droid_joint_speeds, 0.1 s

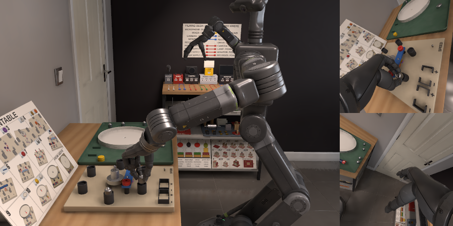R joints 73 87 -30 135 -88 96 -133, 304 -329 354, 0 0 -100, 100 0 0, 96, tips 15 -12 123, 21 106 124, 4 106 125, -13 107 122, -28 104 102. L joints 77 99 -99 81 134 -49 -71, 317 603 80, 0 0 -100, -87 50 0, 14, tips 16 -31 124, 24 -60 125, 6 -59 125, -11 -43 56, -21 -42 51. Torso joints 360. Base. Camera 40 1368 524, 23 -93 -28, -97 -24 1

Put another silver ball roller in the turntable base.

[0.00, 0.00, 0.00, 0.00, 0.00, 0.00, 0.00, 0.00, 0.000, 0.000, 0.000, 0.000, 0.000, 0.000, 0.000, 0.000, 0.000, 0.000, 0.000, 0.000, 0.000, 0.000, 0.000, -0.01, -0.01, -0.03, 0.00, 0.03, 0.04, -0.02, 1.00, 0.000, 0.000, 0.000, 0.000, 0.000, 0.000, 0.000, 0.000, 0.000, 0.000, 0.000, 0.000, 0.000, 0.000, 0.000, 0.000, 0.000, 0.000, 0.00]
